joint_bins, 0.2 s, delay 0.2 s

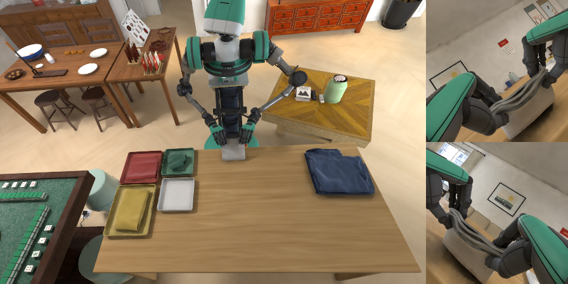R joints -1 24 -29 109 -36 -10 54, 498 -45 91, 68 33 -66, 59 29 75, 8, tips 17 26 125, 21 48 125, 4 49 126, -12 47 122, -28 49 110. L joints 48 51 -90 110 -60 -43 117, 498 56 92, 68 -33 -66, -59 29 -75, 7, tips 17 -27 125, 22 -50 125, 4 -48 126, -12 -47 121, -28 -49 110. Torso joints 291. Base. Camera 1277 -18 1108, -61 -8 -79, -1 100 -9

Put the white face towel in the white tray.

128 128 128 128 128 128 128 0 128 127 128 128 129 128 128 128 128 128 128 128 128 128 128 128 128 128 128 128 128 128 0 128 128 128 128 128 128 128 128 127 128 128 128 128 128 128 128 128 128 128
